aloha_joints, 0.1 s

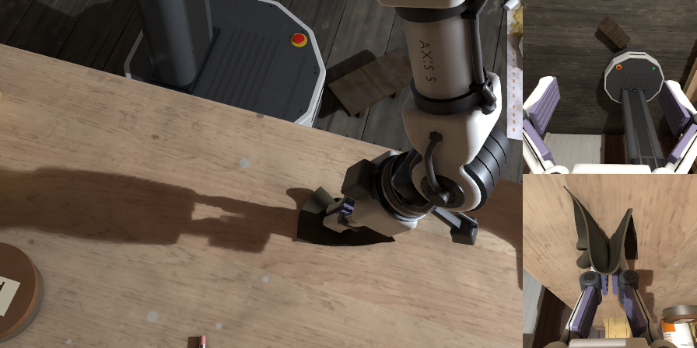R joints 101 45 70 -31 -50 -18, 404 -609 911, -39 0 -92, -1 -100 0, 2. L joints 130 0 64 0 -65 0, 680 247 1250, 0 0 -100, 0 -100 0, 96. Torso joints 842. Camera 392 -875 1558, -13 41 -90, 95 30 0
[2.269, 0.001, 1.124, -0.003, -1.141, 0.001, 1.00, 1.766, 0.786, 1.228, -0.542, -0.864, -0.315, 0.02, 0.842]

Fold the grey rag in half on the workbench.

[2.268, 0.001, 1.123, -0.002, -1.142, 0.001, 1.00, 1.732, 0.762, 1.188, -0.488, -0.857, -0.347, 0.00, 0.842]
